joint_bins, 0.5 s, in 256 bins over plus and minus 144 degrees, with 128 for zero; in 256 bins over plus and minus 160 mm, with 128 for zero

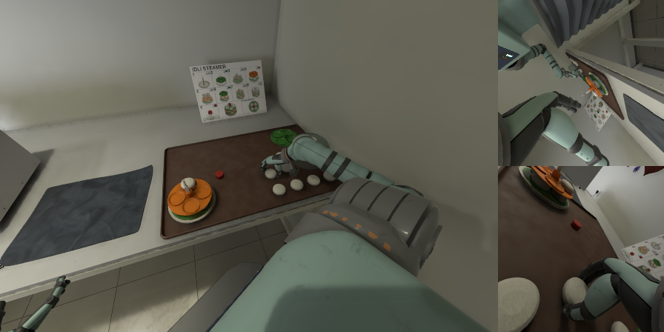R joints -22 54 15 115 84 -69 5, 317 -443 1012, 0 -1 -100, 95 30 0, 43, tips 13 12 104, 18 68 105, 3 68 106. L joints -8 75 -16 127 -37 26 0, 368 223 1141, 90 -38 -21, 39 92 0, 81, tips 13 10 103, 18 -89 104, 3 -90 105. Torso joints 417. Base. Head -44 47. Camera 51 -56 1550, 49 -47 -73, -69 -72 0

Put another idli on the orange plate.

130 131 127 134 129 124 135 92 128 128 128 128 128 128 128 128 128 128 128 128 128 128 128 128 255 128 128 128 128 128 128 128 128 128 129 128 128 128 128 128
